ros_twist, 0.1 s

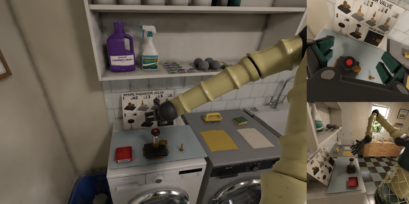R 699 -425 286, 73 -24 -64, -31 -95 0, 112. Camera 128 -49 760, 75 -46 -49, -52 -85 0

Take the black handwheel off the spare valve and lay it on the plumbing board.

twist: {linear: {x: 0.004, y: 0.017, z: -0.104}, angular: {x: -0.02, y: 0.12, z: 0.00}}
gripper: {position: 0.107}
